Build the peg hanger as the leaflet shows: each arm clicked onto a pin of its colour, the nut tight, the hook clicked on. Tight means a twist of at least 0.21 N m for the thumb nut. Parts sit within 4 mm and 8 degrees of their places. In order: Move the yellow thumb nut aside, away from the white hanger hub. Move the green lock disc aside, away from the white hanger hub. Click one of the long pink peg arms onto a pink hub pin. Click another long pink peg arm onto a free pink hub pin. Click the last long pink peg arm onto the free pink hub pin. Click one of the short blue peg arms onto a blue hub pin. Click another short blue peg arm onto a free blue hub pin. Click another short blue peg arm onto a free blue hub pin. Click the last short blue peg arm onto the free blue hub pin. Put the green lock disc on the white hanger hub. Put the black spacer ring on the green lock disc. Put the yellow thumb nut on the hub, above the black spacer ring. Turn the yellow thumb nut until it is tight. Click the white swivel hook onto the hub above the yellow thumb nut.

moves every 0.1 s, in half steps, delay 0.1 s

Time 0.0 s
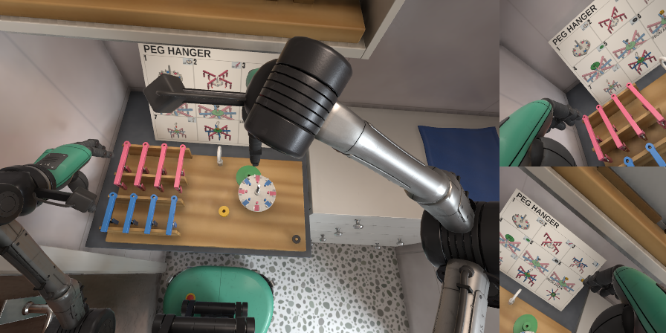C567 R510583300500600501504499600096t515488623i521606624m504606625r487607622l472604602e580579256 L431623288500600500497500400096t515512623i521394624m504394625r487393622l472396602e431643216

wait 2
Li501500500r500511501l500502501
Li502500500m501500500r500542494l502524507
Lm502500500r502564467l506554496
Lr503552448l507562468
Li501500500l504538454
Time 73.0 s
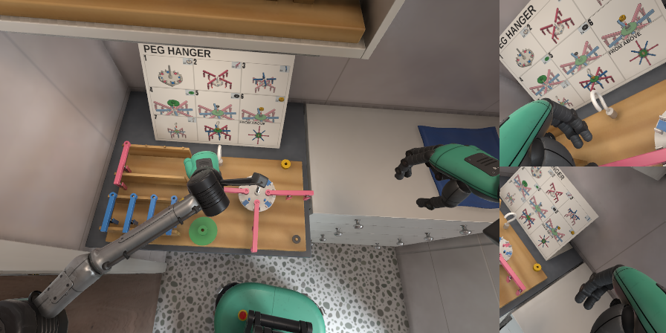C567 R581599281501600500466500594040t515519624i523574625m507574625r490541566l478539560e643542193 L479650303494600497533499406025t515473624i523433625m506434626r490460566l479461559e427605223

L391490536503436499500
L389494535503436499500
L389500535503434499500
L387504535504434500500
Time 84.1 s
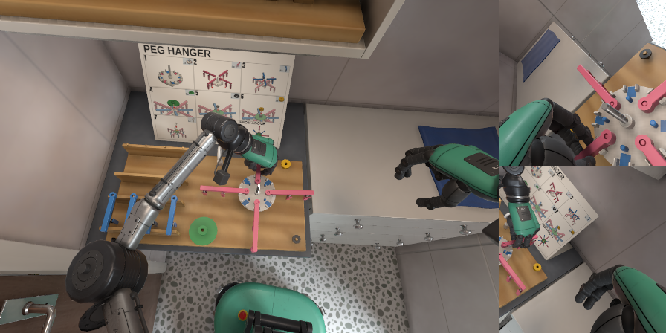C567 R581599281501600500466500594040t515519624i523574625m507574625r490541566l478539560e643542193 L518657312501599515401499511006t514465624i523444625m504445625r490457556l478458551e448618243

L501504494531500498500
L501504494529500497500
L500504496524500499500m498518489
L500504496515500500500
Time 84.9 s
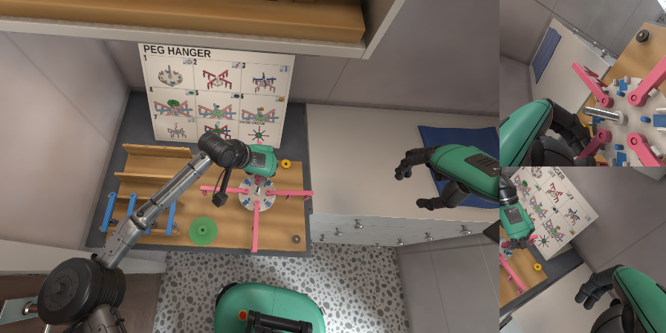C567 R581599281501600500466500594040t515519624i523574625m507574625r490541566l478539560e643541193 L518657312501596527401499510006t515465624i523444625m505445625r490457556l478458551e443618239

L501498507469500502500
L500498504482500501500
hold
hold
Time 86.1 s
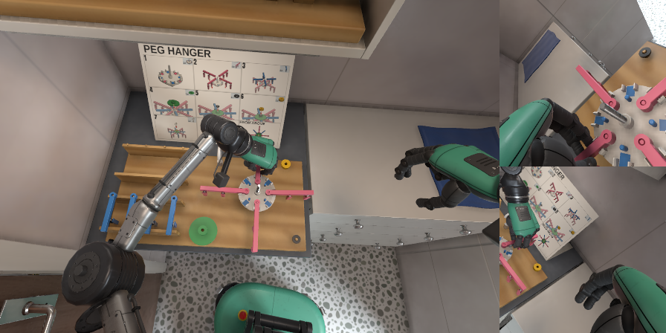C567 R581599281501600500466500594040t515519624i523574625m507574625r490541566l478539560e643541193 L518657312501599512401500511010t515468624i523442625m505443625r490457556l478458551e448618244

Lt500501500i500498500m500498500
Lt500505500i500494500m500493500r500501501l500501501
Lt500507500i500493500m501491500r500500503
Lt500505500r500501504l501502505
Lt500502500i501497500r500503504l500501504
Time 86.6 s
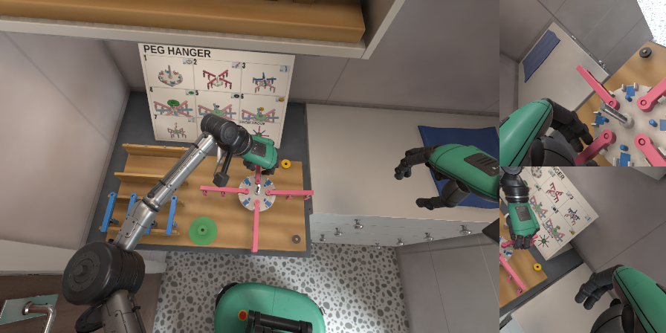C567 R581599281501600500466500594040t515519624i523574625m507574625r490541566l478539560e643542193 L518657312501599512401500511022t515473624i523436625m505436625r490458558l478459552e448618244

Li501498500r500502506l501501506
L500498500t500499500
Ll501501504
Lr500500502l500500502
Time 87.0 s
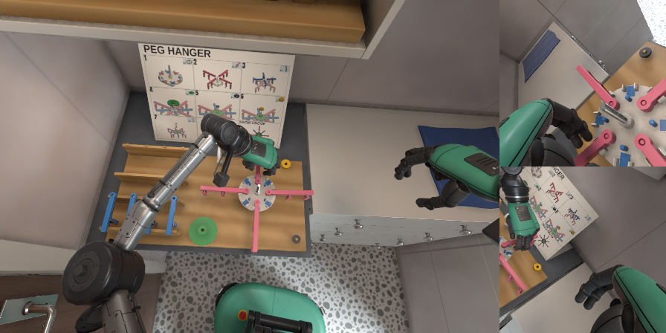C567 R581599281501600500466500594040t515519624i523574625m507574625r490541566l478539560e643541193 L518657313501599512401500511025t515474624i524433625m506433625r490460564l479460558e448618244

L500496500l500500501
L498486499r500500501
L492476494498500499500
L459474478498498499500
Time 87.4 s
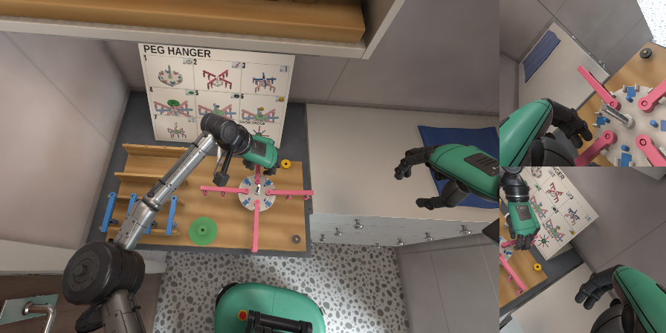C567 R581599281501600500466501594040t515519624i523574625m507574625r490541566l478539560e643542193 L517655312501599512401500511025t515473624i524433625m506433625r490460566l479461559e448617244

L428476460498496499500
L408482450497496501500
L405484448
L405488448496496498500
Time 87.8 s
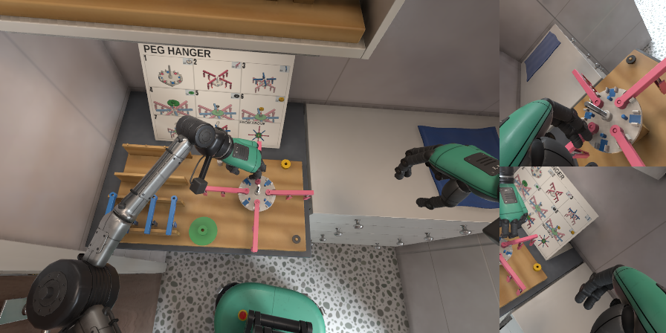C567 R581599281501600500466500594040t515519624i523574625m507574625r490541566l478539560e643542193 L502650304501599511400500509025t515473624i524433625m506433625r490460566l479461559e434612232

L405492448
L405498448496496500500
L405502448
L403504448498498499500
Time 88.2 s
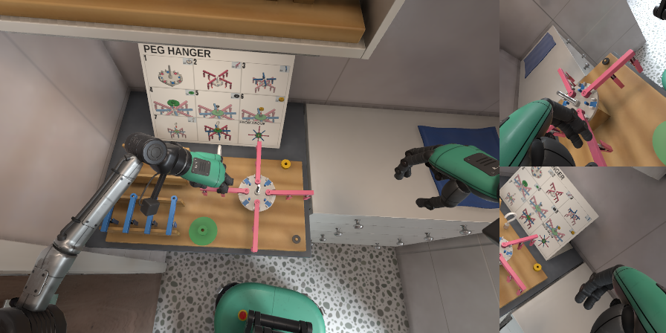C567 R581599281501600500466501594040t515519624i523574625m507574625r490541566l478539560e643542193 L482649293501599510400500506025t515473624i524433625m506433625r490460566l479461559e423603215

L405508448498496499500
L417514454
L437518464496498500500
L463520480
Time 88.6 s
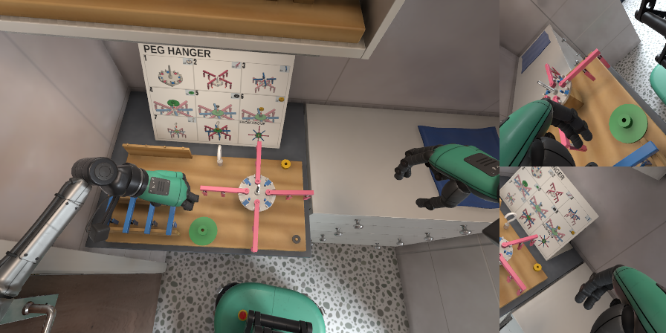C567 R581599281501600500466500594040t515519624i523574625m507574625r490541566l478539560e643542193 L463651283501600510400500504025t515473624i524433625m506433625r490460566l479461559e420591203

L486520492
L498512499
hold
hold
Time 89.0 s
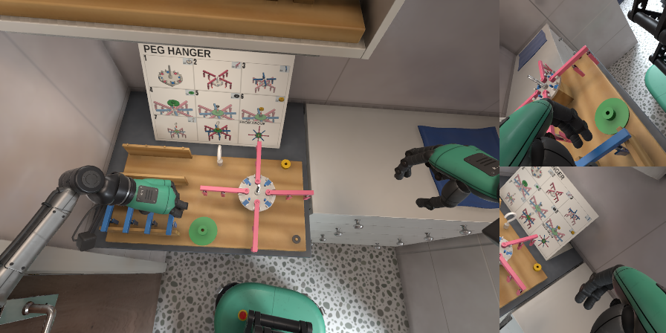C567 R581599281501600500466501594040t515519624i523574625m507574625r490541566l478539560e643542193 L460655281501600508400500503025t515473624i524433625m506433625r490460566l479461559e419591202

hold
L504514502
L506528502
L504532500
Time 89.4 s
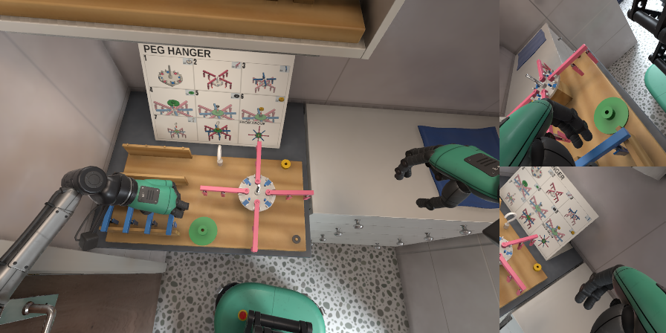C567 R581599281501600500466500594040t515519624i523574625m507574625r490541566l478539560e643541193 L461658281501600508400500504025t515473624i524433625m506433625r490460566l479461559e420592203

L503526499
L500514500
hold
hold
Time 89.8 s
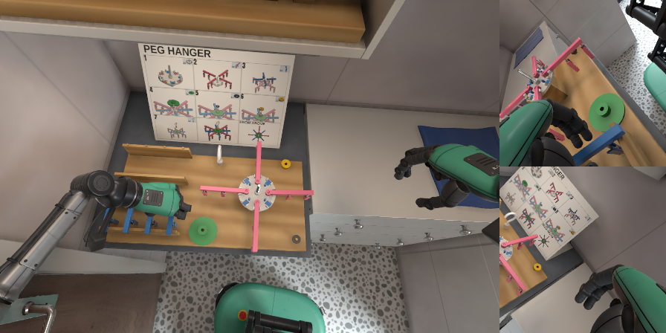C567 R581599281501600500466500594040t515519624i523574625m507574625r490541566l478539560e643541193 L461661282501600508400500503025t515473624i524433625m506433625r490460566l479461559e420593204

hold
Lt500495500i500504500m501505500
hold
Li500504500m500505500
Lt500496500i500504500m500505500
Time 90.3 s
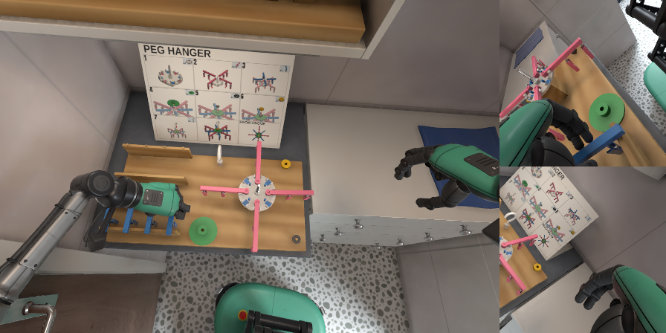C567 R581599281501600500466500594040t515519624i523574625m507574625r490541566l478539560e643541193 L461661282501600508400500503016t515469624i524437625m507438625r490460566l479461559e420592204

Lt500496500i500504500m500505500
Lt500496500i500504500m500505500
Lt500498500i500504500m500501500
Lt500497499i499501500m500502499
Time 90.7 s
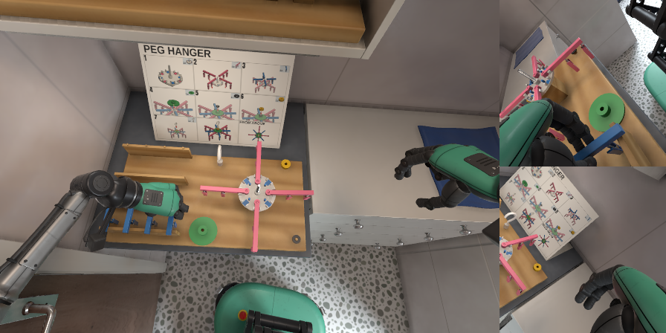C567 R581599281501600500466500594040t515519624i523574625m507574625r490541566l478539560e643541193 L461661282501600508400500503010t515466625i524441625m507442626r490460566l479461559e420592204

Lt501489496i499504498m499506497r500500498l500500499
Lt502481493i498507497m499510495r500500497l500500497
Lt502480492i499509497m499511495l501500497
Lr500500497
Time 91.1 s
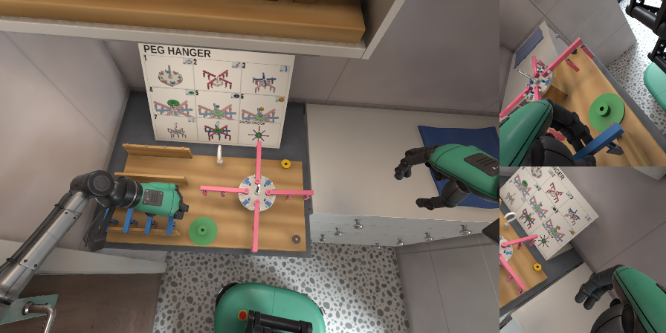C567 R581599281501600500466500594040t515519624i523574625m507574625r490541566l478539560e643542193 L461661282501600508400500503007t515464624i523441625m506442625r490460563l479461557e420592204

Lr500500497l501499498
Lt502482493l500500498
Lr500500497l500500498
Ll500500498
Lr500499497l500499498
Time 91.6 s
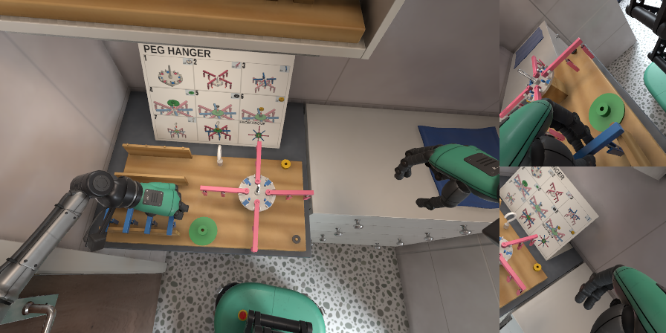C567 R581599281501600500466500594040t515519624i523574625m507574625r490541566l478539560e643541193 L461661282501600508400500503007t515464624i524442625m506442625r490460559l479460554e420592204

L500496500
L502488501
L504476500i498509496r499499499l500499498
L520460500
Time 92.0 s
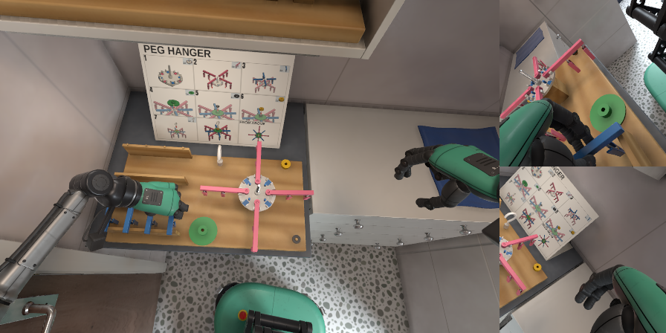C567 R581599281501600500466501594040t515519624i523574625m507574625r490541566l478539560e643542193 L461659282500600508400500503007t515464624i524442625m506442625r490459557l478459552e420592203

L546446500
L565440500500498500500t501482493r500499499
L576438500
L582440500501490498500
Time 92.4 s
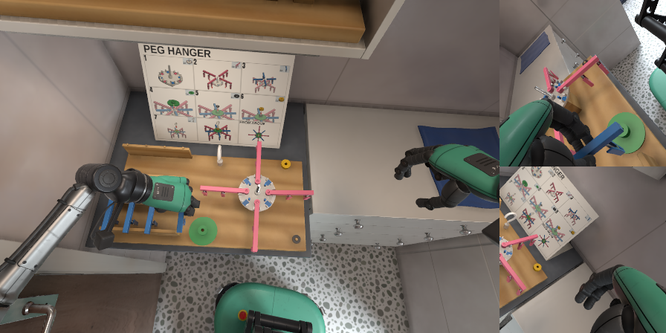C567 R581599281501600500466500594040t515519624i523574625m507574625r490541566l478539560e643541193 L474646281500600508400500503007t515464624i524442625m506442625r490458556l478458551e420592205

L590444504501476498500
L600448506500462500500
L607456504500454500500
L611472506502450501500
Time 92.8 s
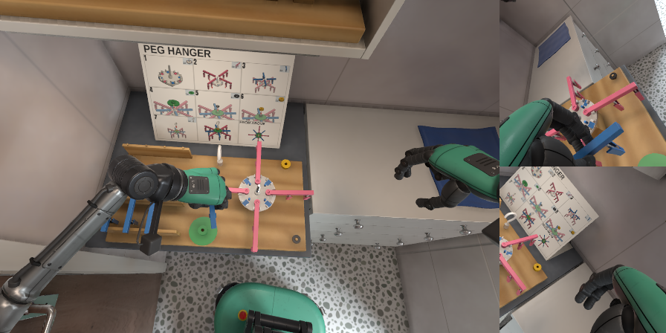C567 R581599281501600500466501594040t515519624i523574625m507574625r490541566l478539560e643541193 L494636282498600508402499478007t515464624i524442625m506442625r490458556l478458551e421597210

L614492508503450499500e527546564
L614510508503450499500e538548575
L611528506503450499500
L592540503501456498500
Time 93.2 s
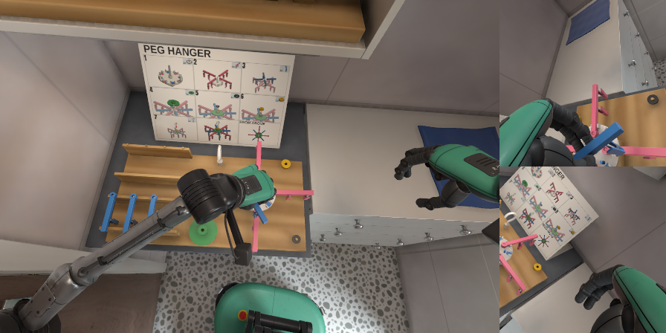C567 R581599281501600500466501594040t515519624i523574625m507574625r490541566l478539560e643542193 L518638283495600507417499444007t515464624i524442625m506442625r490458556l478458551e429608226

L567546500501470498500
L539550499502482501500
L518554499
L505550498500498500500
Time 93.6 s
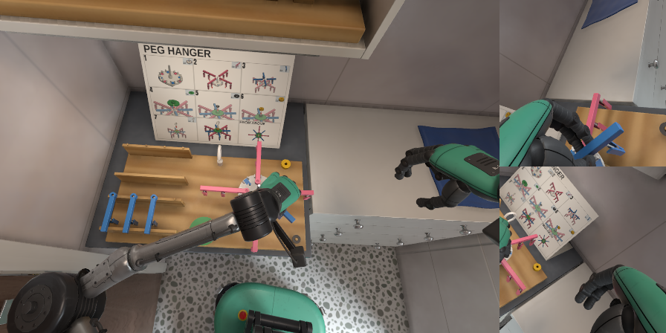C567 R581599281501600500466500594040t515519624i523574625m507574625r490541566l478539560e643542193 L528648284494600506427500432007t515464624i524442625m506442625r490458556l478458551e436616232

L501540498
L501524498500498500500
L500510500
hold
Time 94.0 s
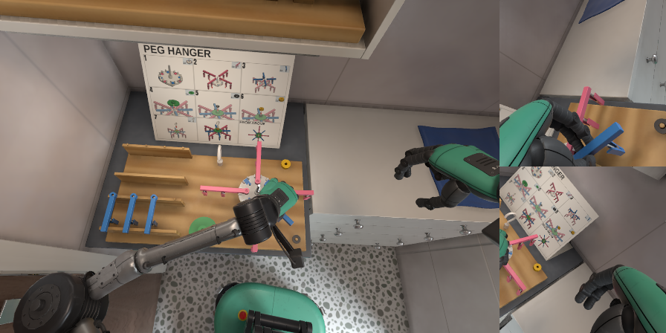C567 R581599281501600500466500594040t515519624i523574625m507574625r490541566l478539560e643542193 L528654284494600506428500431007t515464624i524442625m506442625r490458556l478458551e436617231

hold
hold
L498504499500504500500
L498506499499508497500
L500508500
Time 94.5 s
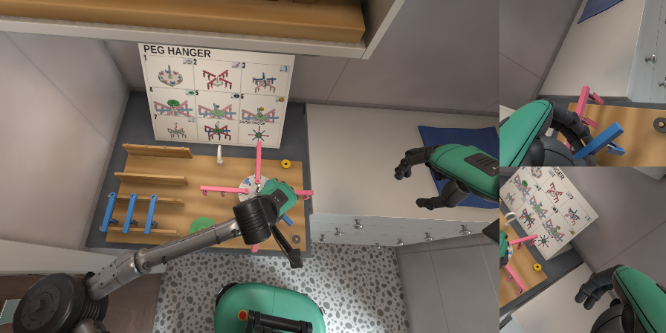C567 R581599281501600500466500594040t515519624i523574625m507574625r490541566l478539560e643542193 L528655284495600506426500433007t515464624i524442625m506442625r490458556l478458551e435617231

L501506498498502499500
L501508498
L500508500
L500508500
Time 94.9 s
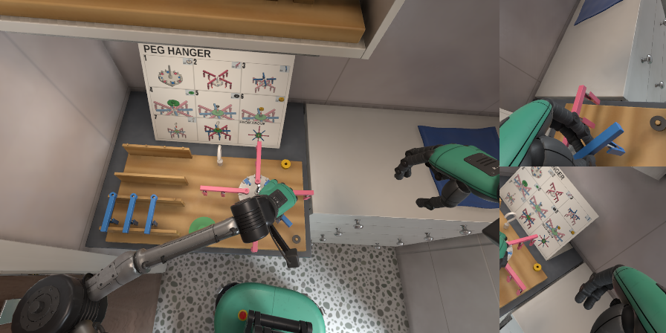C567 R581599281501600500466500594040t515519624i523574625m507574625r490541566l478539560e643542193 L528656284496600505425500434007t515464624i524442625m506442625r490458556l478458551e435618230

L500508500
hold
Lt500482493m499511494r500499500
L501500498
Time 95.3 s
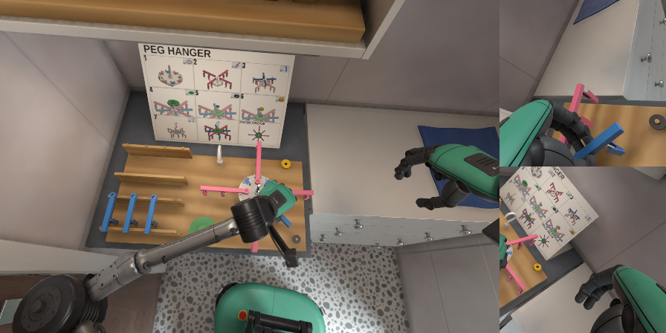C567 R581599281501600500466500594040t515519624i523574625m507574625r490541566l478539560e643542193 L528657284496600505425500434007t515464624i524442625m506442625r490458556l478458551e435618230

hold
Lt501478491i498510496m500513493
L499500502499500497500t503470486i497514494m500517491
L499500502495498496500t503469485i497515494m499518490
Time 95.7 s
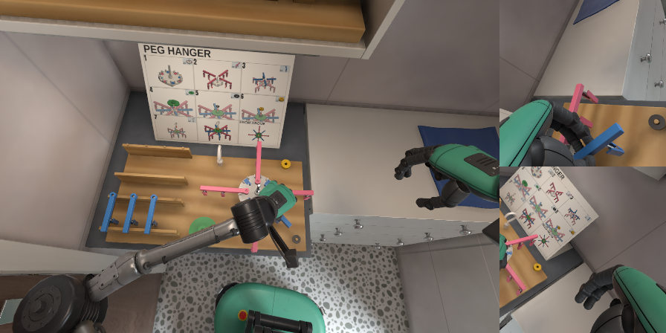C567 R581599281501600500466500594040t515519624i523574625m507574625r490541566l478539560e643542193 L528658284496600505425500434006t515464624i523442624m508443625r490457556l478458551e435618230

L497502501489498491500t503468485
L497502503485500485500m495517491
L496504505480500481500
L496504505476500479500
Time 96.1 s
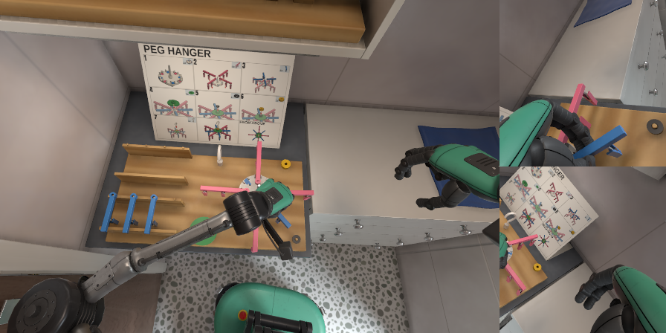C567 R581599281501600500466500594040t515519624i523574625m507574625r490541566l478539560e643542193 L528658284506600494425501433006t514464624i523443625m507443624r490457556l478458551e434617229

L494504504478500480500
L495504502481500483500
L497504503488498488500
L497502501495498496500
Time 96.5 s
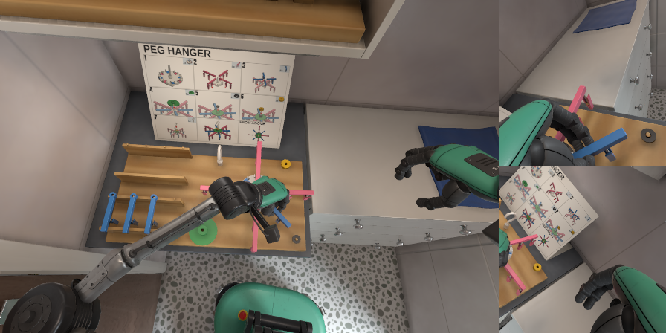C567 R581599281501600500466500594040t515519624i523574625m507574625r490541566l478539560e643542193 L528658284518596481426501433006t514464624i523443625m506443624r490457556l478458551e433618227

L501500498509500510500
L504500495521500522500
L504498495525500524500
L504496495524500521500
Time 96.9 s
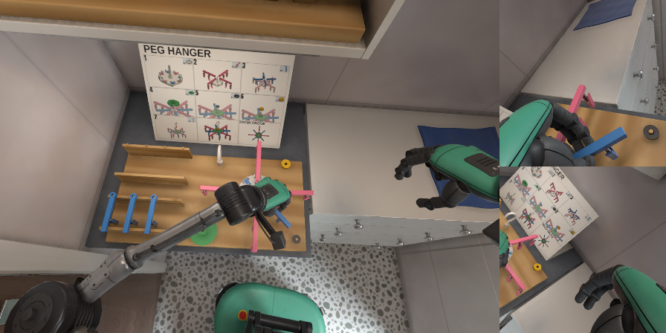C567 R581599281501600500466500594040t515519624i523574625m507574625r490541566l478539560e643542193 L528658284507600493426500433006t514464624i523443625m506443624r490457556l478458551e434617228

L502496496514500513500
hold
L500498500
Lt504468484
Lt503475489i498511495m499513493
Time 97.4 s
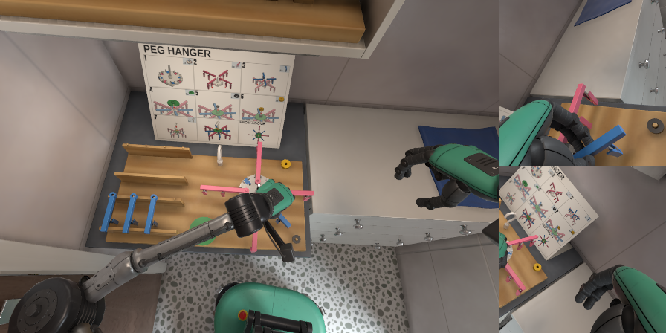C567 R581599281501600500466500594040t515519624i523574625m507574625r490541566l478539560e643542193 L528658284501600499426500433007t514464624i523443624m507443625r490457556l478458551e434618229

Lt501491497i500504499m500505498
Lt500501500i500499500m500499500
Lt500501500i500499500
Lt500501500i500498500m500498500
Lt500501500i500498500m500498500
Lt500506500i500494500m500494500r500501501l500501501
